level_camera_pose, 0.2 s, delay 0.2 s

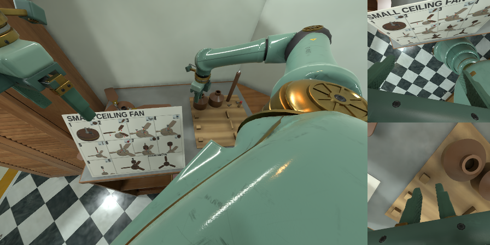R 75 454 480, -4 100 3, 54 0 84, 24. L -248 189 173, 0 100 0, 96 0 -29, 110. Base. Head -46 54. Camera 1397, 0 81 58, 100 0 0
R519614370496600503554500584024 L438547293500600500596500471110 B500500500 E500500

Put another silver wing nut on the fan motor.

R546613369493600505562500579024
